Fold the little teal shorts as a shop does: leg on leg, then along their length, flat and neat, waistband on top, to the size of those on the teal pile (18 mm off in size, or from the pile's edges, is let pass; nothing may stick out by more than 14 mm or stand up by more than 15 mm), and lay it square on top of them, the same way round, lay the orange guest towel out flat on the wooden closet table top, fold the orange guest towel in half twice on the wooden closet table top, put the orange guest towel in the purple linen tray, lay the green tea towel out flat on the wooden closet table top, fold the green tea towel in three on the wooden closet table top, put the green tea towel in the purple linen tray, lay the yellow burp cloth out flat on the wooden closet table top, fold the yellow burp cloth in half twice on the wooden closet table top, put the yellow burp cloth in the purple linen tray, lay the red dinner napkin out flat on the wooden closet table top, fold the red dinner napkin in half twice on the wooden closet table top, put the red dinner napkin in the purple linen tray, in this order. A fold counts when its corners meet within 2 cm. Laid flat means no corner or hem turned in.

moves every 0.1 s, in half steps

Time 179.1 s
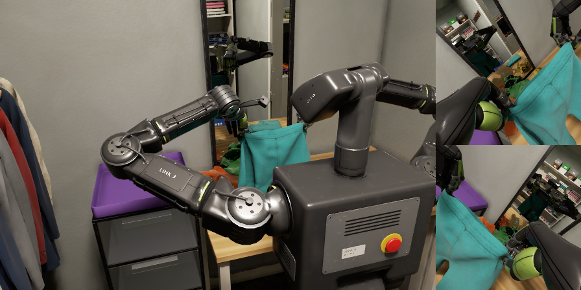C523 R568601508478596516445474579000t516542622i521556625m503556625r488551621l472554609e666581474 L516600495513596524485526405000t509449620i519443626m503441627r488450622l473449609e441581424

hold
hold
hold
hold
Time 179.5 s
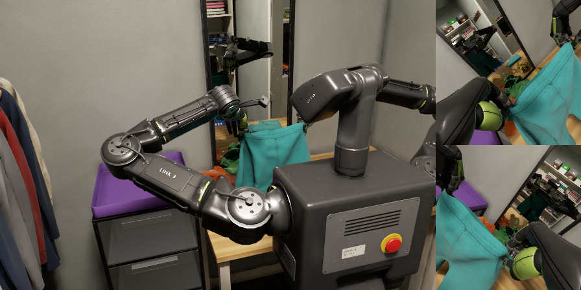C523 R568601508478596516445474579000t516542622i521556625m503556625r488551621l472554609e666581474 L516600495513596524485526405000t509449620i519443626m503441627r488450622l473449609e441581424

R506498481499500498500 L505498479498500501500
R510498460498500497500 L509498461497500502500
R515500439496498495500 L515498442495502504500
R518506427495498494500 L519500431491502504500
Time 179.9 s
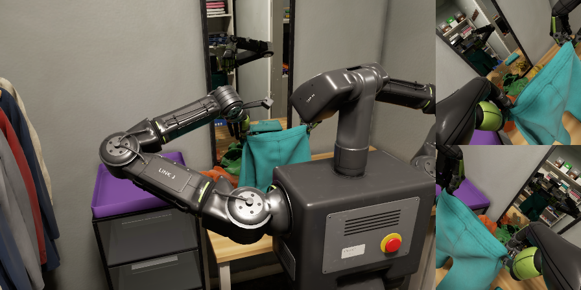C523 R570601501480597514444476579000t516542622i521556625m503556625r488551621l472554609e668581472 L518601489512597522484524404000t509449620i519443626m503441627r488450622l473449609e441580422

R518510430494498492500e514488482 L518506433491502504500
R515514439492496493500l500499500 L515512439491504504500
R511516450492496493500 L511516450491504504500
R509516459492498493500 L510518460491502504500
